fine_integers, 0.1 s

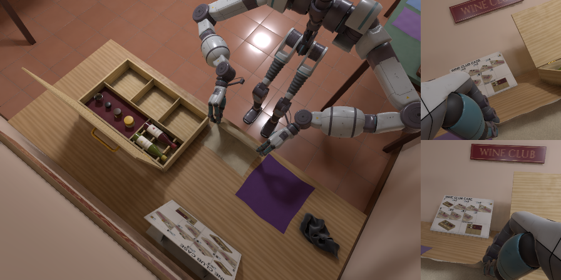R 708 -111 943, 47 47 -75, 88 -13 47, 0, tips 21 49 154, 30 65 155, 6 64 155. L 713 158 942, 44 -27 -86, -89 1 -46, 0, tips 20 -47 154, 30 -62 155, 6 -60 154. Base. Camera 1327 168 2197, -37 -18 -91, -59 81 8
70813,-11076,94289,-20787,-20748,-11108,0,2111,4922,15401,2995,6473,15517,569,6428,15502,71343,15827,94162,-19583,21227,-7715,0,1984,-4729,15412,3030,-6190,15472,632,-5997,15393,0,0,0

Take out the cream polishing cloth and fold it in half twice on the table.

73429,-11179,97501,-20277,-20249,-10938,0,2217,6476,14851,2924,5510,15157,567,5885,15237,73972,15744,97224,-19886,21467,-7248,0,2254,-6313,14924,2922,-5244,15101,647,-5698,15241,2,-3,0
